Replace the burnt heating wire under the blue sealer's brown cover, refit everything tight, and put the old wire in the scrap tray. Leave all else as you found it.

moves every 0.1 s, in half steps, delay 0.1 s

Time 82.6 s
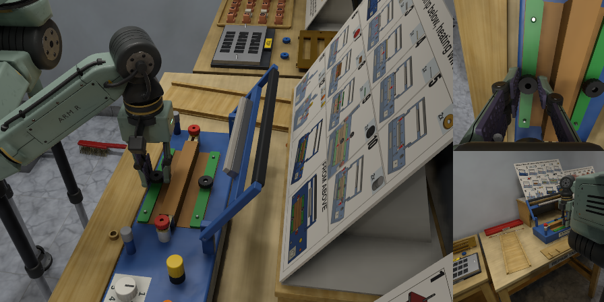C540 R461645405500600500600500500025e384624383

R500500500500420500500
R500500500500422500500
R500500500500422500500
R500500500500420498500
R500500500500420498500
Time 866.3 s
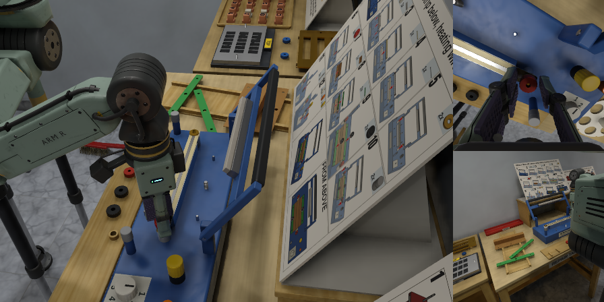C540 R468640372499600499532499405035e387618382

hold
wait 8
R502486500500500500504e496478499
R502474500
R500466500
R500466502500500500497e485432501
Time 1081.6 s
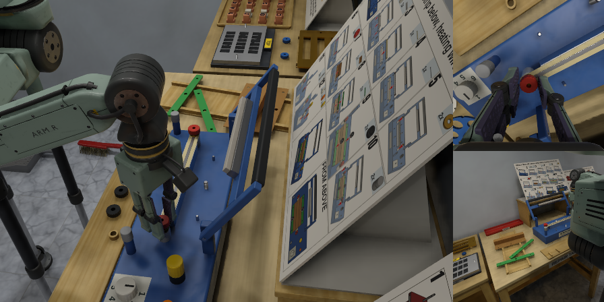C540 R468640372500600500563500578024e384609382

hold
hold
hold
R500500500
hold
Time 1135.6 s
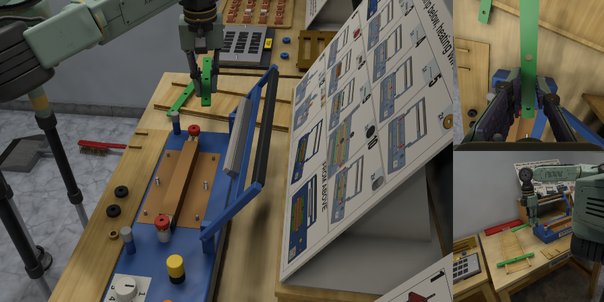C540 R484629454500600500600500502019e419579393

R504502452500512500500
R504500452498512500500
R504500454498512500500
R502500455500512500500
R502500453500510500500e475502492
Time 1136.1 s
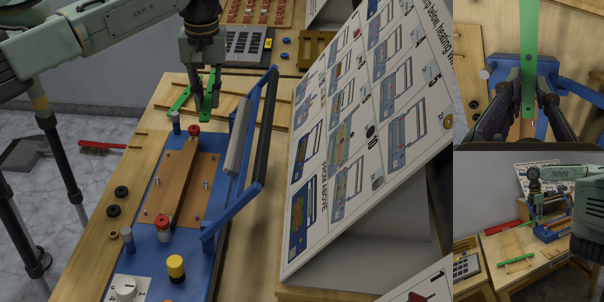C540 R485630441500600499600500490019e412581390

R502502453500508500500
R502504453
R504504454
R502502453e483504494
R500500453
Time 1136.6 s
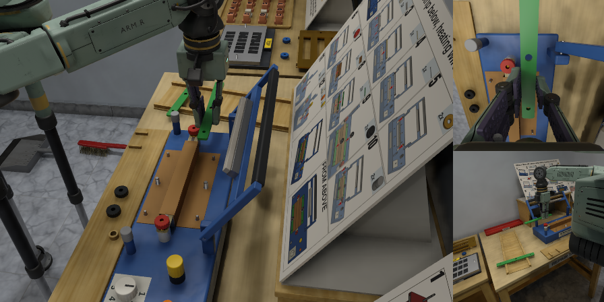C540 R486630428500600500599500485019e407583388

R497502456
R497506456
R498506454e480506496
R496504454
R496504454
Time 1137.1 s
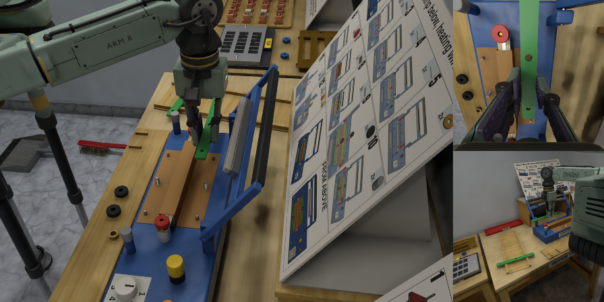C540 R485631416500600500599500485019e401585386

R496508454
R495506456
R495504460e486502497
R496502460
R498502461
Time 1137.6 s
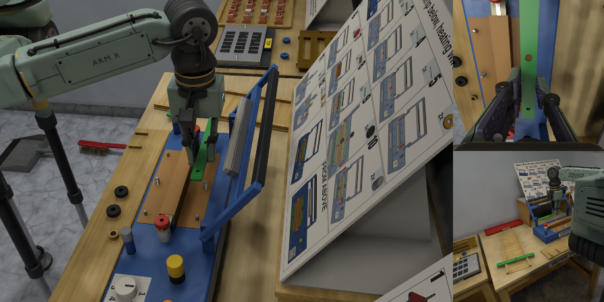C540 R484633403500600500599500485019e397588385

R498504463
R498506465
R497510469e492504500
R499514475
R501520484
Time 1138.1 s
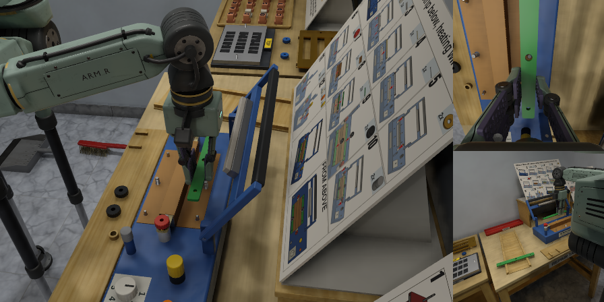C540 R483635394500600500599500485019e395590384

R500526490
R499528496
R496526499
R498524500
R500520498e498504498
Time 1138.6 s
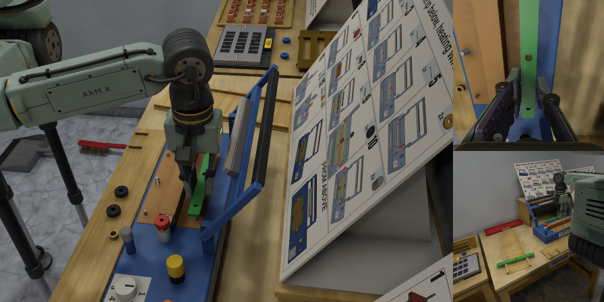C540 R483642392500600499599500485019e394594383

R502512498
hold
hold
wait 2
R500500500
R500502500
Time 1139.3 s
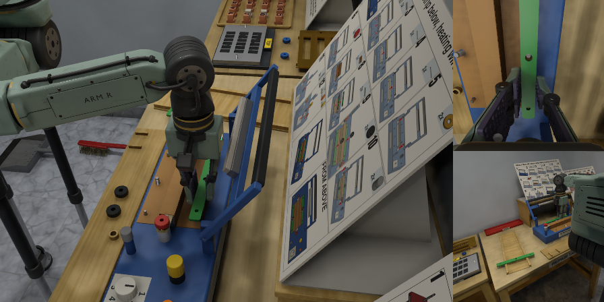C540 R483644392500600499599500485019e394594383

R500504502
R502504502
R502504500
R500504500
R500504500
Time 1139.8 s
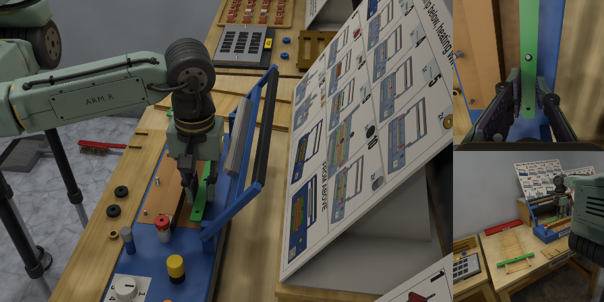C540 R483645392500600499599500485019e394595383

R500504500
R500504500
R500504500
R498504500
hold
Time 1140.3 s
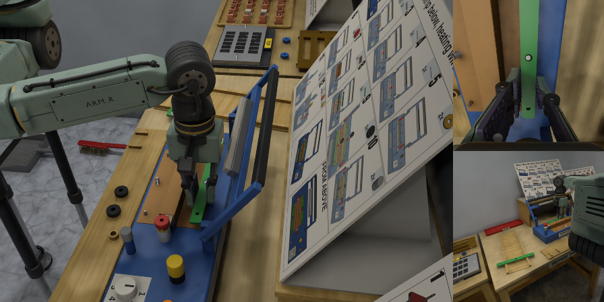C540 R483646392500600499599500485019e394596383

R500502500
R500502500
R500502500
hold
R500500502
hold
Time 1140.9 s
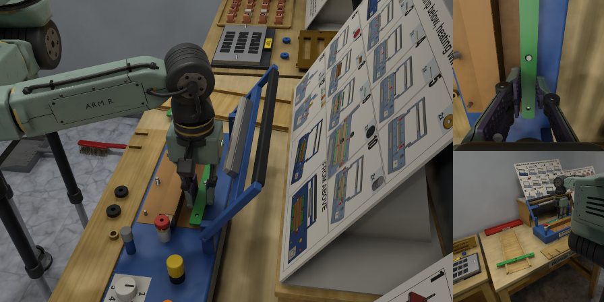C540 R483647392500600499599500485019e393596383

hold
hold
R500500498
R502502498
hold
R500502500
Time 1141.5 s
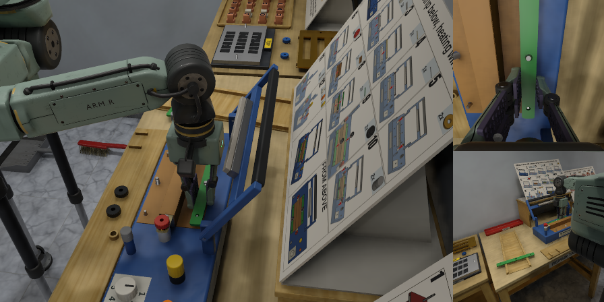C540 R483647392500600500599500485019e394596383

R500502500
hold
hold
R500500500500500500515
R500500500500500500510
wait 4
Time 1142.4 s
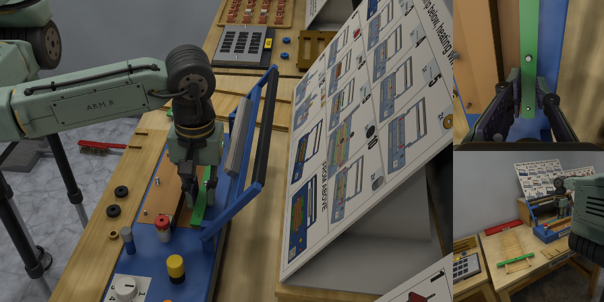C540 R483647392500600499599500485019e394596383

hold
hold
hold
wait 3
R498484500
R496468501
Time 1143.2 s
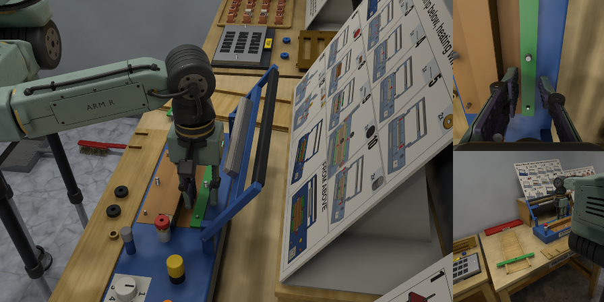C540 R483647392500600500599500485029e394596383

R498458502
R501456504e505472507
R504452509
R501450515
R498460528
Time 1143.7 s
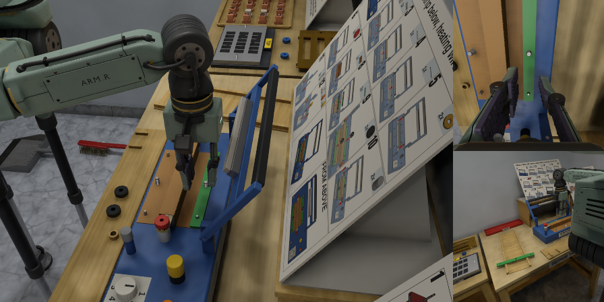C540 R483635393500600499599499485029e394591384

R496476544e505480505
R496488556
R494496564
R494500566e507492504
R494500566502500500504
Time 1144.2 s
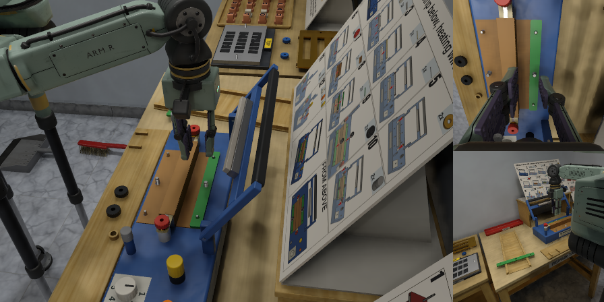C540 R482630407500600499599499485029e396587385

R493500570
R495502571500502500500e515486505
R494502572500504500497
R492500574502506500500
R491498576502506500500e525482509
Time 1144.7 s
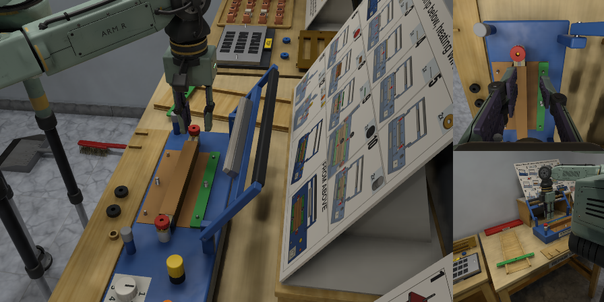C540 R480630427501600499599499483030e400583387

R493496578502504500500
R493498580502504500500
R493502580502506500500e535478516
R489504577500506500500e539486517
R487504579500504500500e549512511
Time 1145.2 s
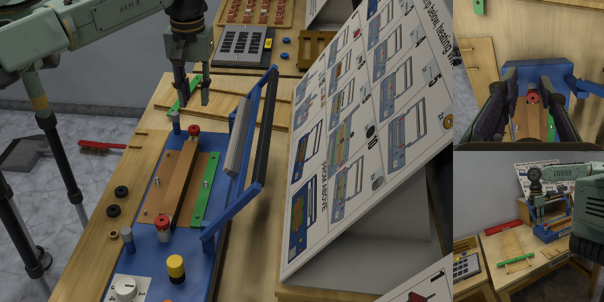C540 R478630449500600499597500478030e408578390

R481506576502504500500
R477510575502506500500
R476510573502506500500e544496516
R478510571502504500500e556516516
R481510569502504500500
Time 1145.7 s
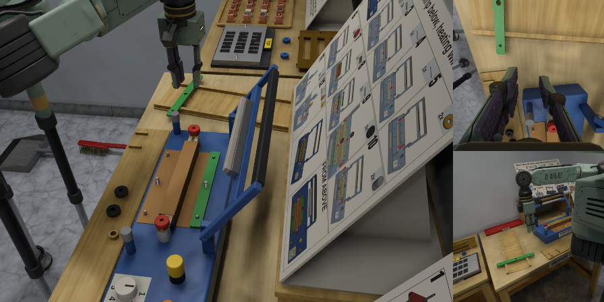C540 R472632470500600499596499473030e421578394

R481510569502504500500
R483508568500504500500e552494532
R484512564500504500500e563518530
R485520558502504500500
R488530546
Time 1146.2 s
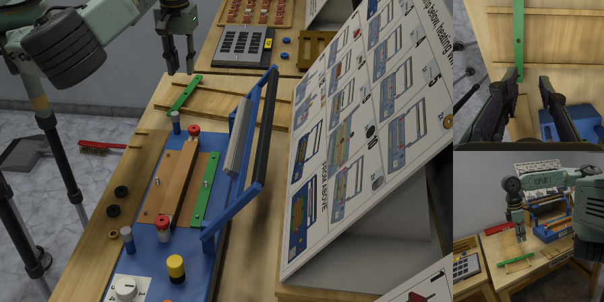C540 R467635488500600500595500469030e436579402

R491540531
R494548517
R497548505
R500546502
R500542502
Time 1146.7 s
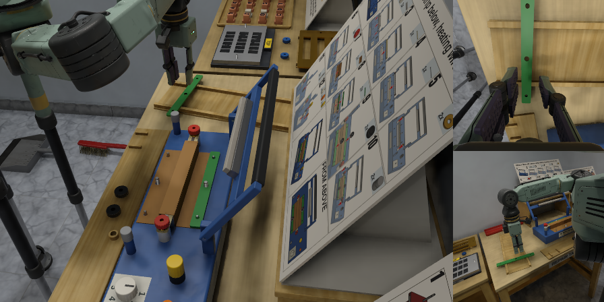C540 R465647494500600500595500469030e444583406

R497536503e506510501
R498520502
R500506500
hold
hold
hold
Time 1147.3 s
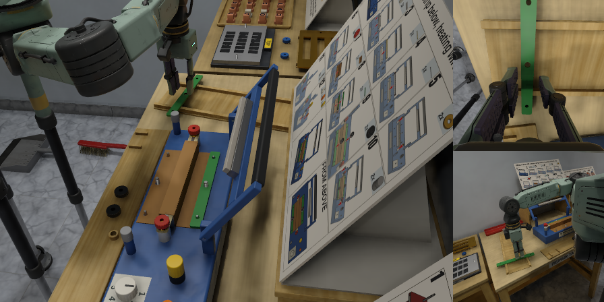C540 R465654495500600500595500469030e445586406

hold
R500504500
R500508500
R498510500500502500500
R498510498
R498510498
R500510500
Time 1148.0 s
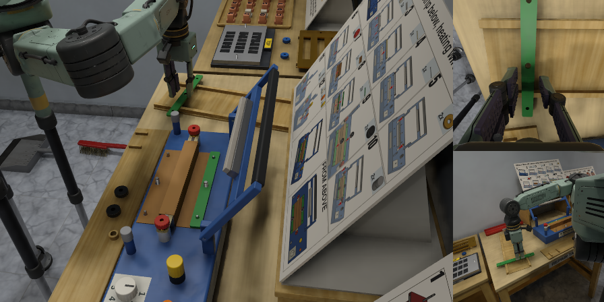C540 R465656494500600500595500468030e446587406

R500512500
R500512500
R500508500500502500500
R500508502
hold
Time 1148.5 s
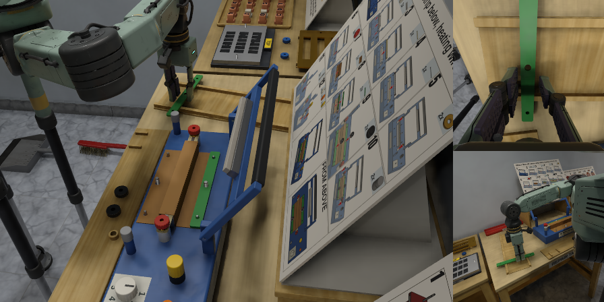C540 R465659494500600500595500467030e446588406

hold
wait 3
R500500500500500500482
hold
hold
hold
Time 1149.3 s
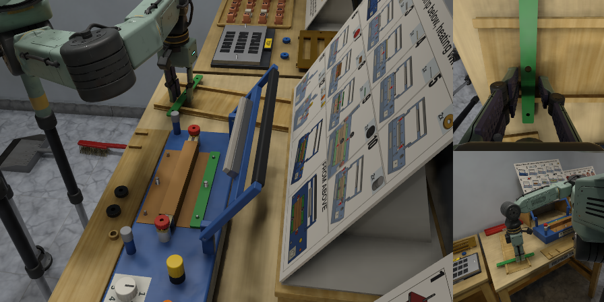C540 R465659494500600500594500467026e446589406

hold
hold
R500502500500500500492
hold
hold
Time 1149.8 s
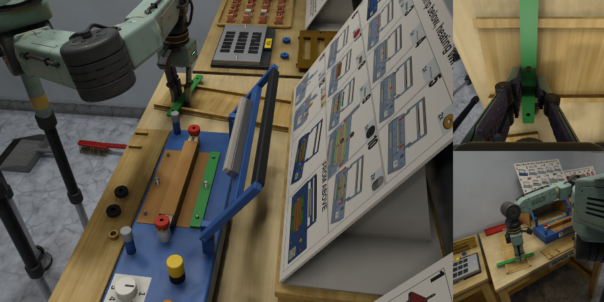C540 R465659494500600500594500467019e446589406

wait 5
R500496500
R500492500
R500490500
R500488500
R500486500
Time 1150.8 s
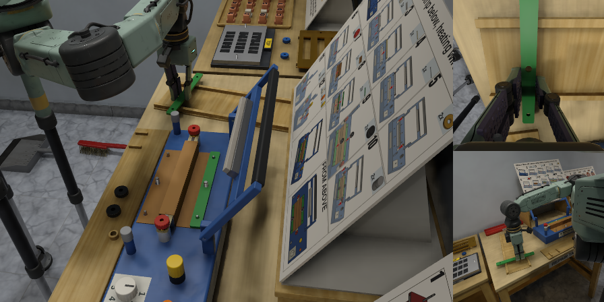C540 R465658494500600500594500467019e446588406

R500484498
R500482498e494486501
R500484500
R500486500
R500490500
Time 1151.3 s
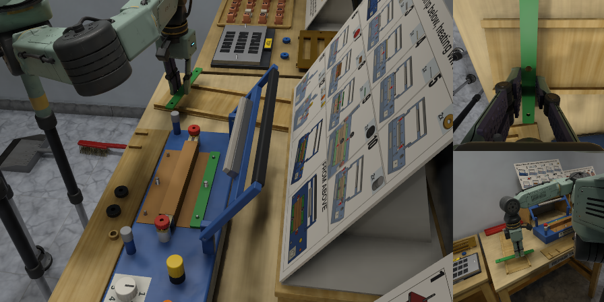C540 R465653494500600500594500467019e445586406

R500494500
hold
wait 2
R500502500
R500506500
R500510500
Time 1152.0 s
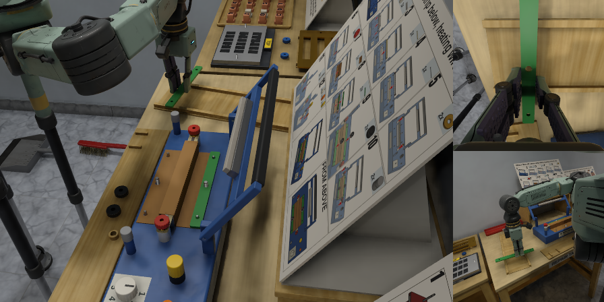C540 R465652494500600500594500467019e445585406

R500510500
R500510500
R498510500
R500510500
R502512500
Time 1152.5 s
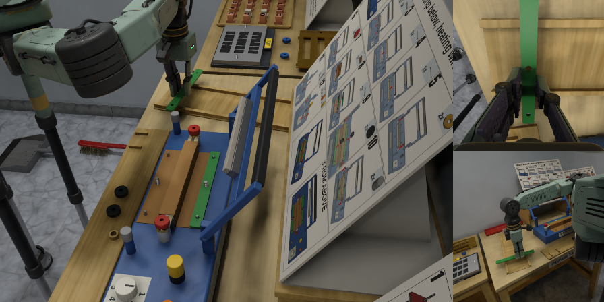C540 R465655494500600500594500467019e445587406

R502512500
R500510500
R500508500
R500508500
R500506500
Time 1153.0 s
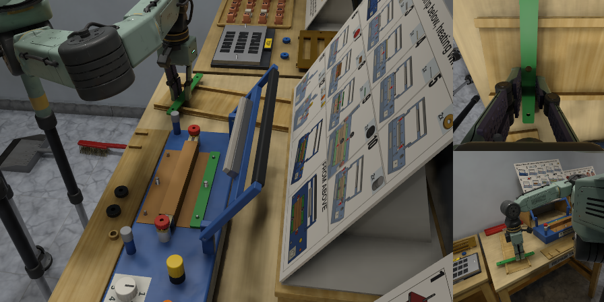C540 R465658494500600500594500467019e446588406

R500504500
R500504502
hold
R500500500
hold
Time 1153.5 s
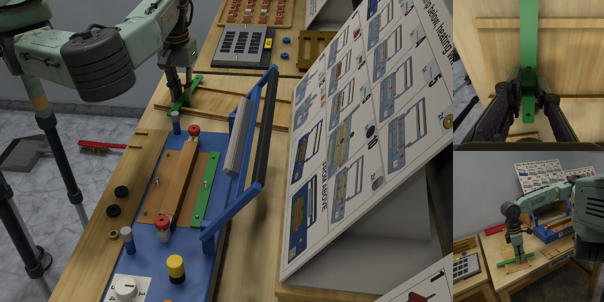C540 R465659494500600500594500467019e446589406

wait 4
R500500500500500500514
R500500500500500500507
hold
hold
hold
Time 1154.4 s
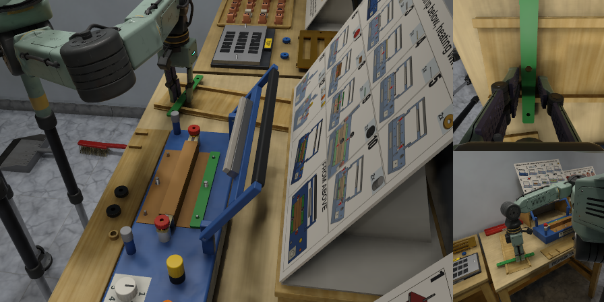C540 R465659494500600500594500467026e446589406

R500502500
hold
R498504500
R498504500
hold
hold
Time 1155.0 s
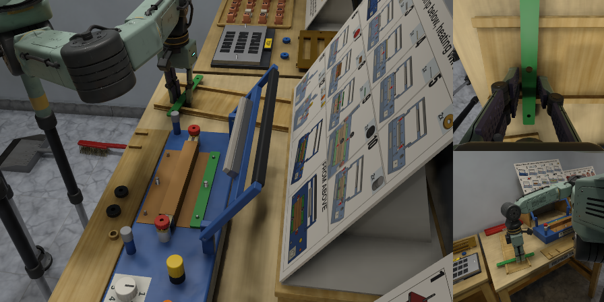C540 R465660494500600500594500467026e446589406

hold
R500500500500500500486
hold
hold
hold
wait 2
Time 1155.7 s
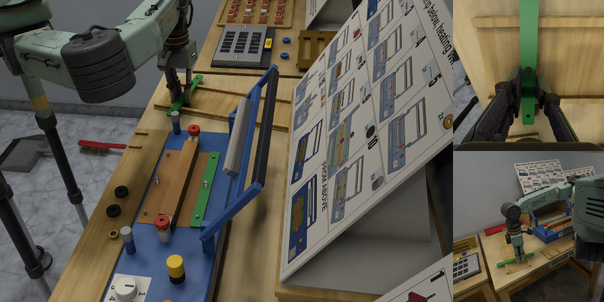C540 R465660494500600500594500467019e446589406

R500500500500500500492
hold
hold
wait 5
R500490500
R500480500
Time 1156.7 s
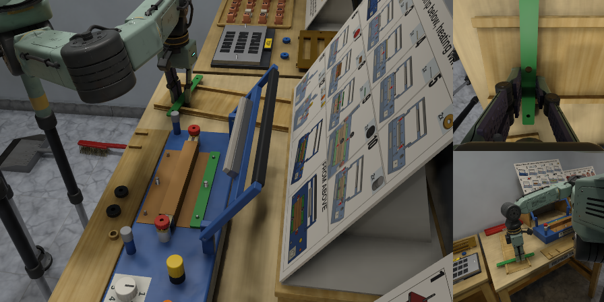C540 R465660494500600500594500467019e446589406

R500476500
R502474500
R502474500
R500474500
R498472500
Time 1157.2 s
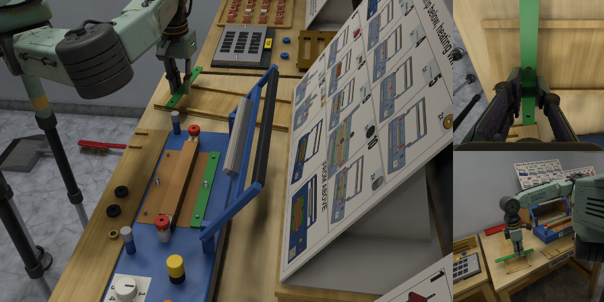C540 R465653494500600500594500467019e445587406

R500468498
R500464498500498500500e494482501
R502460500500496500500
R500458500500496500500
R498460498500496502500
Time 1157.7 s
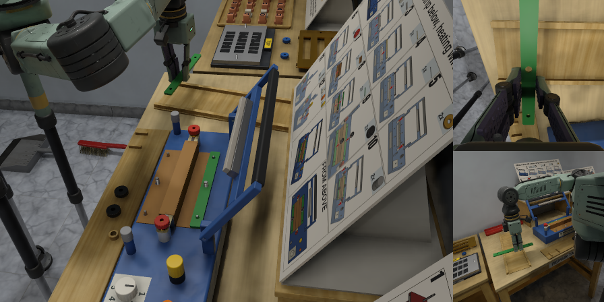C540 R465643494500600500595500469019e444583406

R500458492500496500500
R501460486500496500500e483486494
R502464480500496500500
R502470472500494500500
R500478463
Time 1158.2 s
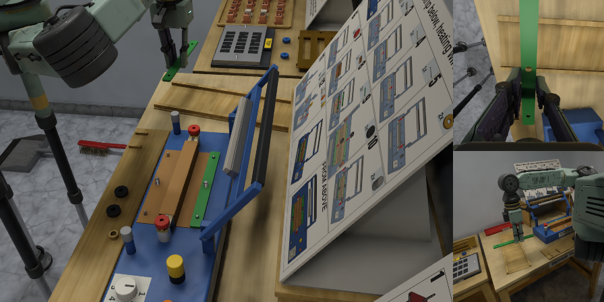C540 R465632490500600501596500473019e440580404

R501486457500496502500
R500492453498494502500
R501498451498494500500e461514473
R500502453500496500500
R501504451500496500500
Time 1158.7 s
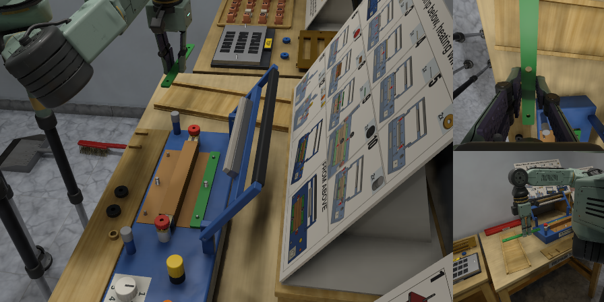C540 R465630478500600500597500478019e431584397

R499502449498494500500e460518475
R497502448498494500500e450500477
R499498449500496500500e443486479
R499498449500496500500
R499500447500494500500e454508484
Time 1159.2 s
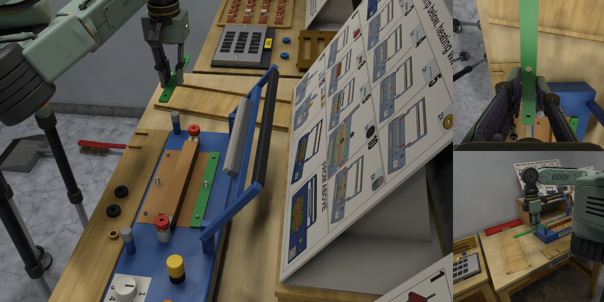C540 R465630464500600500598500482019e418587390

R501500449e451498489
R499498449498498500500e444484492
R499496449
R499498447e457504491
R497502448e452494494
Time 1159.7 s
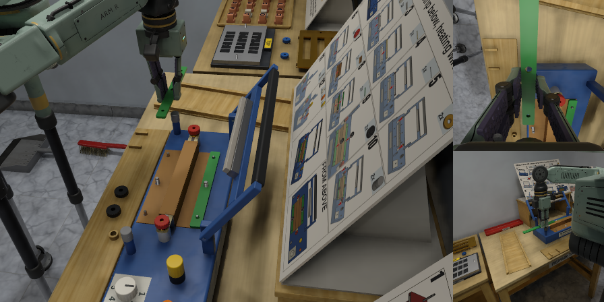C540 R465629450500600500599500485019e404587386

R499502449e449482499
R501500449500500500500
R501500451e468506497
R499502451
R497502450
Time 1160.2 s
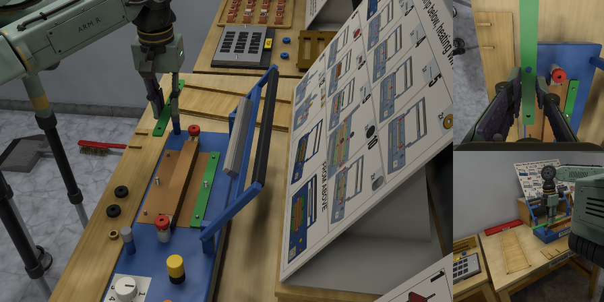C540 R464630435500600500599500485019e393587385

R494504454e465494500
R496506454e459476507
R496506454
R494504454e473506500
R494504454
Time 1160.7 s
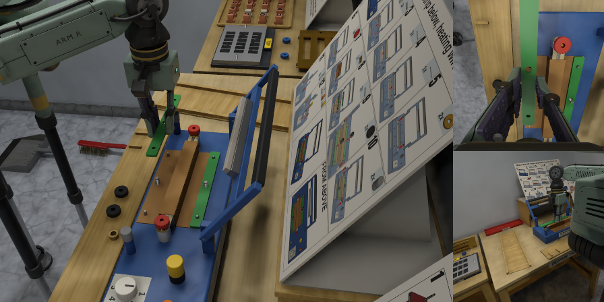C540 R463631423500600500599500485019e383586385

R494506454
R496506452
R498506454e484506500
R496506460
R494504462
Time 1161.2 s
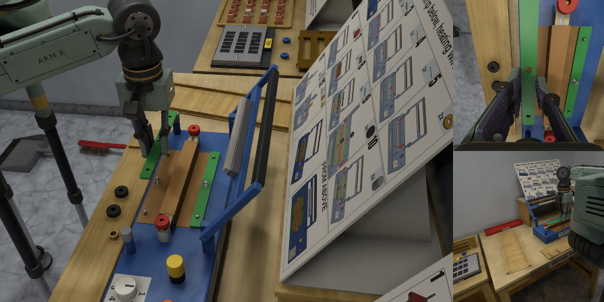C540 R462633410500600500599500485019e377590384

R494504462e480490506
R494506464e479472512
R494510472
R496518481
R499526487e494508499
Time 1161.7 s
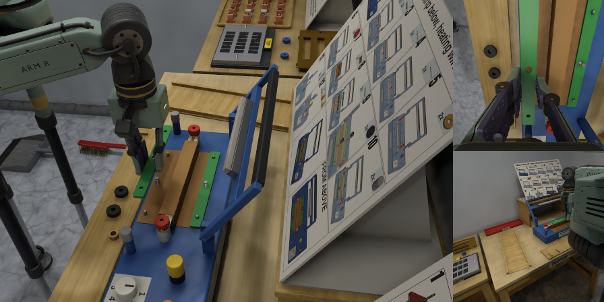C540 R460635401500600500599500485019e373588386

R499528494
R500526498
R500524500
R498520502
R498512502
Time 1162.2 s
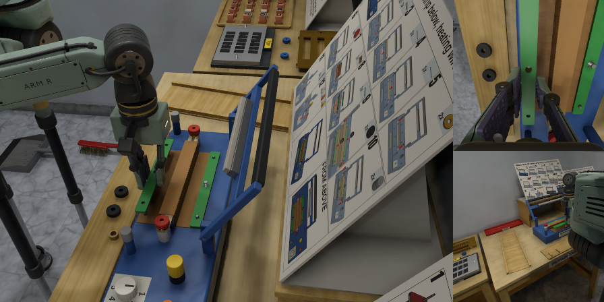C540 R460642400500600500599500485019e372591385

hold
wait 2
R500500500
R502502498
R502504498
R502504500
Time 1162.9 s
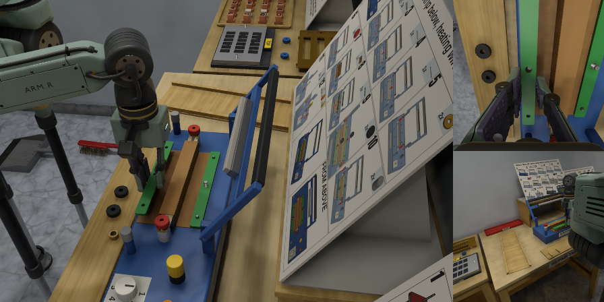C540 R460644400500600500599500485019e372592385

R502504500
R502504500
hold
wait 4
R500502500
R500504500
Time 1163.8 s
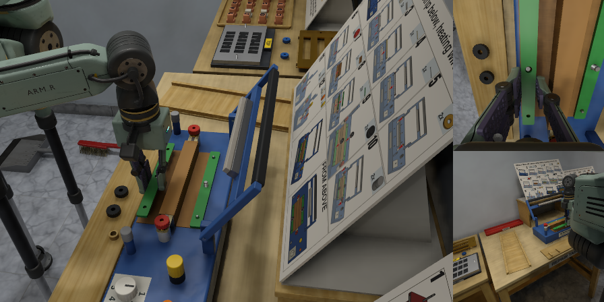C540 R461645400500600500599500485019e372593385

hold
R500502500
R500504500
hold
R500502500
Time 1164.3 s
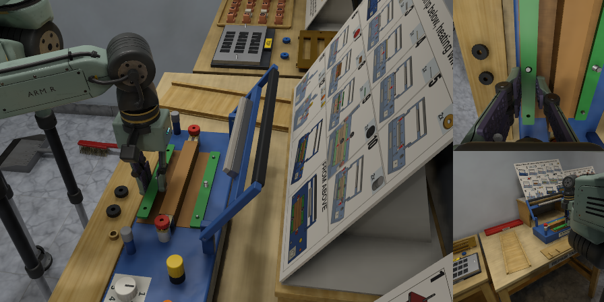C540 R461646400500600500599500485019e372593385

R500502500
R500504500
R500506500
hold
R500502500
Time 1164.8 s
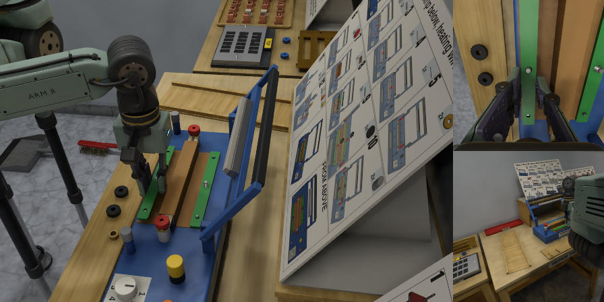C540 R461647400500600500599500485019e372594384

R500502500
R500504500
hold
hold
hold
